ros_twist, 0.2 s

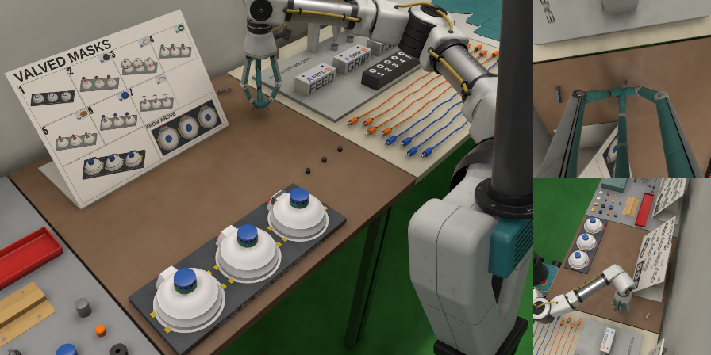R 741 -216 37, 1 -1 -100, -78 62 -1, 0, tips 0 -7 200, 5 3 200, -4 3 200. Base. Camera -16 516 719, 53 -53 -67, -71 -71 0

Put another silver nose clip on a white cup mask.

twist: {linear: {x: -0.137, y: 0.176, z: 0.023}, angular: {x: 0.02, y: 0.02, z: 0.29}}
gripper: {position: 0.000}
thumb: {thumb_x: 0.000, thumb_y: 0.000, thumb_z: 0.000}
index: {index_x: 0.000, index_y: 0.000, index_z: 0.000}
middle: {middle_x: 0.000, middle_y: 0.000, middle_z: 0.000}
cmd_vel: {linear: {x: 0.000, y: 0.000}, angular: {z: 0.00}}
